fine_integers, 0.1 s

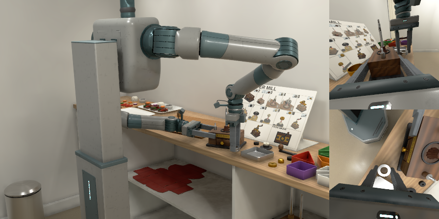R 441 -243 37, 0 0 -100, 91 41 0, 47. L 492 -78 58, 40 -91 -9, -91 -40 0, 100. Base. Camera -842 -1400 607, 59 78 -22, 79 -61 -3
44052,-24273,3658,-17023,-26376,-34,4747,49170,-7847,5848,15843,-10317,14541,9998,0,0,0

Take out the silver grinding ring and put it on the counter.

44165,-24285,2317,-17034,-26359,9,3440,49276,-7868,5779,15882,-10309,14537,8994,-7,1,-2
